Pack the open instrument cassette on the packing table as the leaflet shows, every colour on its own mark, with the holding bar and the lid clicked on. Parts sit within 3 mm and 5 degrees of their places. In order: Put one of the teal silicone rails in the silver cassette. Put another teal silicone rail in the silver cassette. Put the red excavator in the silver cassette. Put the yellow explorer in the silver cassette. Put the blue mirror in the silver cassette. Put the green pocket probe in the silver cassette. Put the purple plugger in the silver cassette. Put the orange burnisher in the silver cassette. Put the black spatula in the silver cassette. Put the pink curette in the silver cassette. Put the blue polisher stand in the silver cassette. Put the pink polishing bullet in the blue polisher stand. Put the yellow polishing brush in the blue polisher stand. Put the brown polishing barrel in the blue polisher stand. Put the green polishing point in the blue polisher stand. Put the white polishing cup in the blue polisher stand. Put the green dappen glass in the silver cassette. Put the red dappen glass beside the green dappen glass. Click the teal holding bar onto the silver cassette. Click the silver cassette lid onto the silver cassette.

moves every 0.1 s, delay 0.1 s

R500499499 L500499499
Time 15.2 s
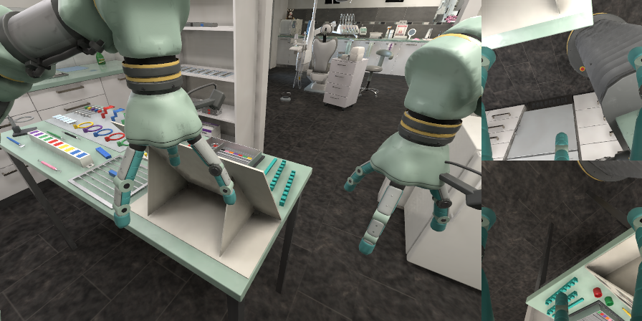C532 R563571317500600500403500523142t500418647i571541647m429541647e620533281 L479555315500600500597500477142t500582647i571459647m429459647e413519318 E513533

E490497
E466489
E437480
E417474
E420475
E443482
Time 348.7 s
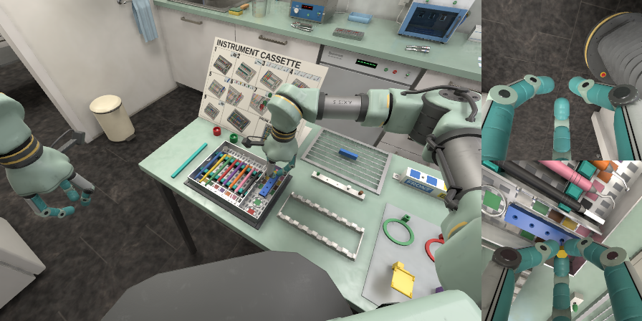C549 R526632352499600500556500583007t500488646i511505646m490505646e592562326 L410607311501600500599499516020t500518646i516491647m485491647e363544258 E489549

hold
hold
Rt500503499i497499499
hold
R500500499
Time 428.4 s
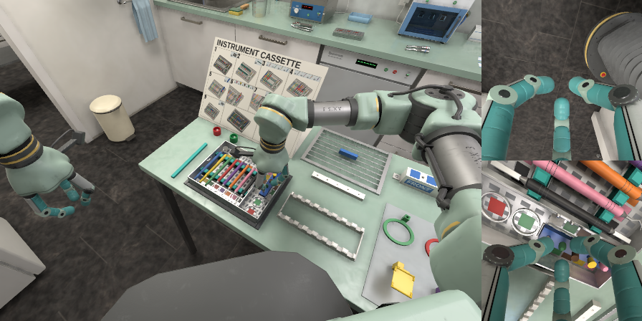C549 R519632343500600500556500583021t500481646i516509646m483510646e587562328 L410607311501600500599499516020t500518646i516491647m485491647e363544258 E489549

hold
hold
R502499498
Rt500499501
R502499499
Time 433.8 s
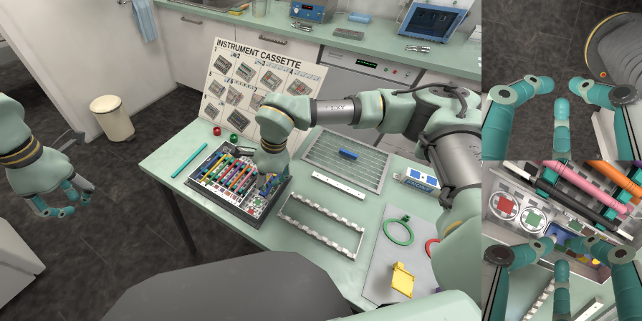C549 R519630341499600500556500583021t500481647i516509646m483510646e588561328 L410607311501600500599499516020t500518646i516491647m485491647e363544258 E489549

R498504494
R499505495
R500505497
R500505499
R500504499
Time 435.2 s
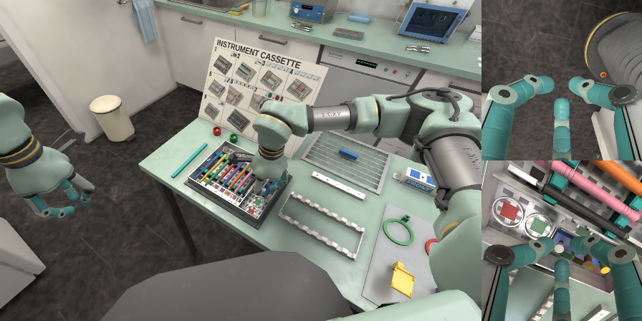C549 R518633339499600500556500583021t500481647i516509646m483510646e587563328 L410607311501600500599499516020t500518646i516491647m485491647e363544258 E489549

R502498500
hold
R502498501
hold
hold
R501499500
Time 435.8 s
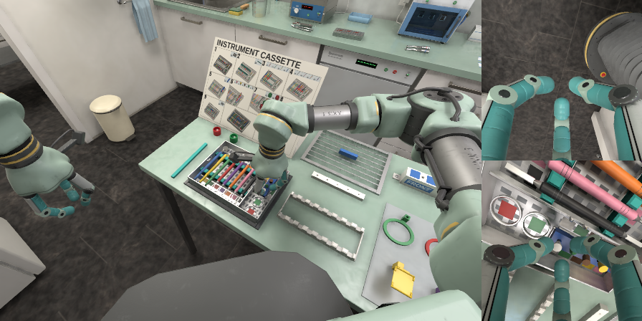C549 R518633340499600500556500583021t500481647i516509646m483510646e587563328 L410607311501600500599499516020t500518646i516491647m485491647e363544258 E489549

hold
R501500500
hold
hold
hold
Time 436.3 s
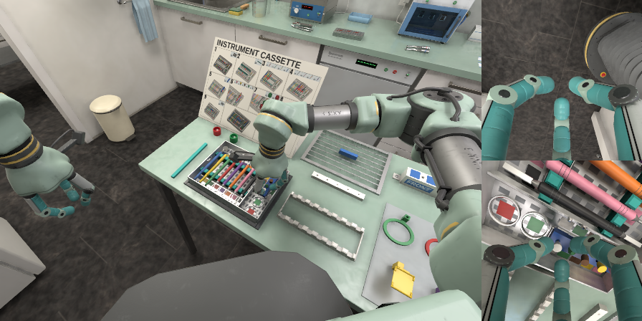C549 R518633340499600500556500583021t500481647i516509646m483510646e587563328 L410607311501600500599499516020t500518646i516491647m485491647e363544258 E489549

hold
R500498498
R499497498
R498495497
R499493498
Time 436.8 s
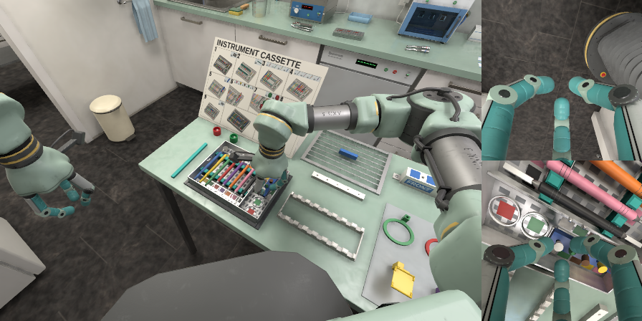C549 R518633340499600500556500583021t500481647i516509646m483510646e587563328 L410607311501600500599499516020t500518646i516491647m485491647e363544258 E489549

R500492498
R502491499
R502491500
R501491501
R501491502
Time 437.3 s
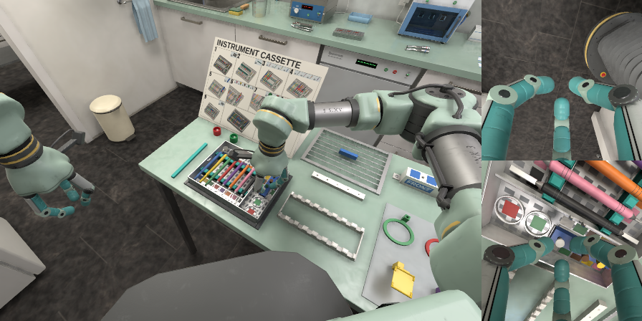C549 R518631340499600500556500583021t500481647i516509646m483510646e587562328 L410607311501600500599499516020t500518646i516491647m485491647e363544258 E489549

R502492503
R504494504
R505496505
R506497506
R506497506
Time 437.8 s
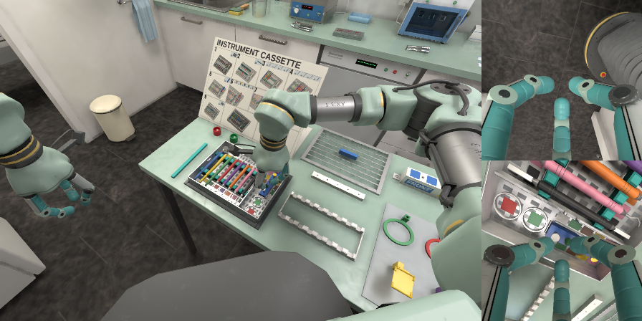C549 R519628341499600500556500583021t500481647i516509646m483510646e588560328 L410607311501600500599499516020t500518646i516491647m485491647e363544258 E489549

R506496506
R505495506
R505495506
R504495506
R504496505
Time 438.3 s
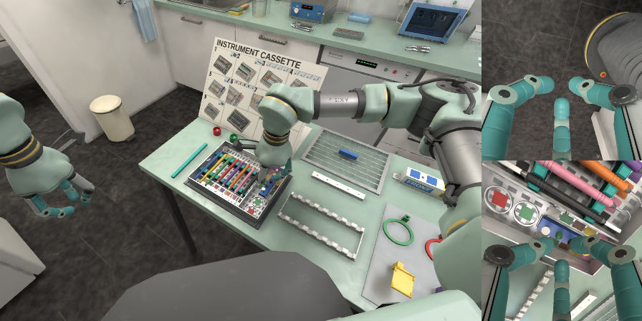C549 R521627344499600500556500583021t500481647i516509646m483510646e589559328 L410607311501600500599499516020t500518646i516491647m485491647e363544258 E489549

R503497504
R503499503
R502499502
hold
hold
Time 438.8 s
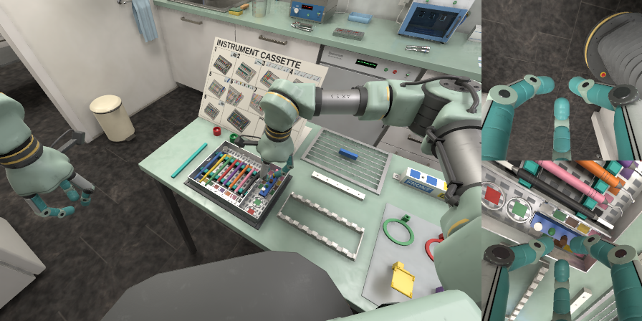C549 R522626347499600500556500583021t500481647i516509646m483510646e590558328 L410607311501600500599499516020t500518646i516491647m485491647e363544258 E489549

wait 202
Rt500509500i499500502m501499502
Rt500524498i497501505m502499505
Rt500542489i496502507m502498507
Rt500542483i497502506m501499506
Rt500525487i496501503m502498503
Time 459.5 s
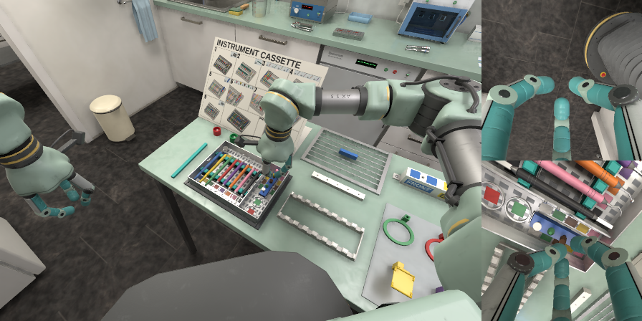C549 R522626347499600500556500583013t500505645i515511652m483509652e590558328 L410607311501600500599499516020t500518646i516491647m485491647e363544258 E489549

Ri496499500m503498500
Rt500503497i498500500m501499500
Rt500498502i498498498m502499498
Rt500492506i498496487m504498486
Rt500478513i500496468m502499468
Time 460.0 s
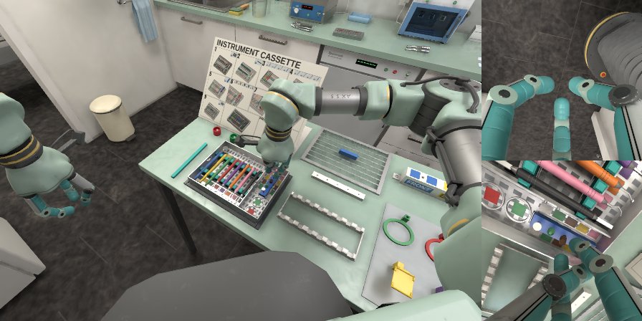C549 R522626347499600500556500583023t500530633i510511653m487507653e590558328 L410607311501600500599499516020t500518646i516491647m485491647e363544258 E489549

Rt500472514i507500460m495503460
Rt500482508i509503469m492506470
Rt500486506
Rt500493502i503503497m497503497
Rt500495501i502501498m498501498
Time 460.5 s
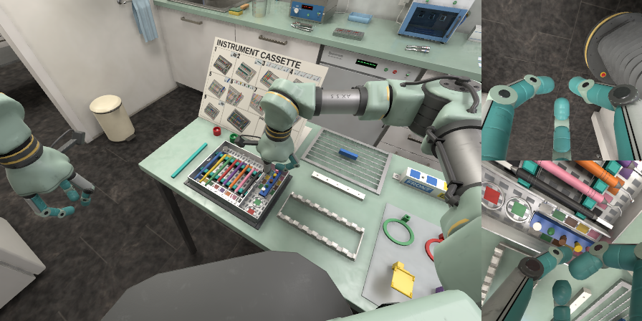C549 R522626347499600500556500583010t500505645i515508610m485509610e590558328 L410607311501600500599499516020t500518646i516491647m485491647e363544258 E489549

R501499499500499500500i501501498m499500498
R501499498500497500500
R502500498500494500500
R503500498500490500500
R503501498500486500500
